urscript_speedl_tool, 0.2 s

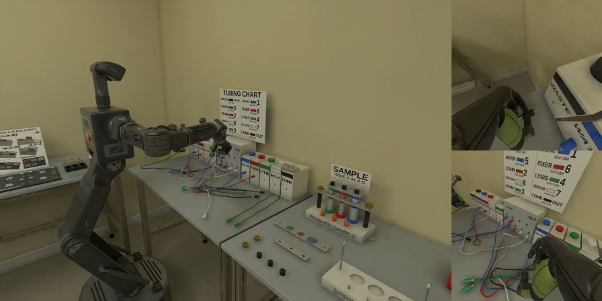R -55 377 1188, -35 90 26, 59 0 81, 17, tips 17 24 106, 17 69 108, 6 43 74, -10 40 66, -21 39 60. L -329 544 1806, 53 85 3, 59 -34 -73, 2, tips 18 -34 106, 18 -56 109, 6 -45 63, -10 -43 56, -22 -42 51. Base. Camera 1445, 0 28 96, 100 1 0

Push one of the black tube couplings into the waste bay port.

speedl(in_tool([0.000, 0.000, 0.000, 0.00, 0.00, 0.00]), a=5) # right
rq_move(210) # right
set_thumb([0.000, 0.000, 0.000]) # right
set_index([0.000, 0.000, 0.000]) # right
set_middle([0.000, 0.000, 0.000]) # right
set_ring([0.000, 0.000, 0.000]) # right
set_little([0.000, 0.000, 0.000]) # right
speedl(in_tool([0.014, -0.003, 0.008, 0.00, -0.03, -0.01]), a=5) # left
rq_move(255) # left
set_thumb([0.000, 0.000, 0.000]) # left
set_index([0.000, 0.000, 0.000]) # left
set_middle([0.000, 0.000, 0.000]) # left
set_ring([0.000, 0.000, 0.000]) # left
set_little([0.000, 0.000, 0.000]) # left
set_base([0.000, 0.000, 0.00])
